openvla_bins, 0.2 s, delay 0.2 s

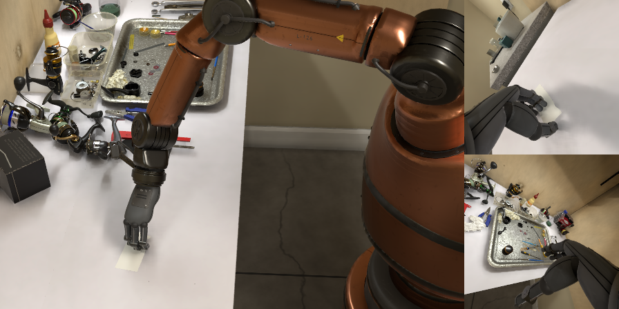R 15 -295 1580, 0 75 66, -67 -49 56, 81, tips 13 -10 103, 18 89 104, 3 90 105, -11 90 102. L -184 158 1379, 1 70 71, 25 -69 68, 32, tips 13 -17 104, 18 -61 105, 4 -62 105, -11 -62 102. Camera 1038, 0 -75 -66

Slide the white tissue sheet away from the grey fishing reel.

128 128 128 128 128 128 255 128 128 128 128 128 128 128 128 128 128 128 128 142 129 127 127 151 146 102 128 128 128 128 128 128 128 128 128 128 128 128
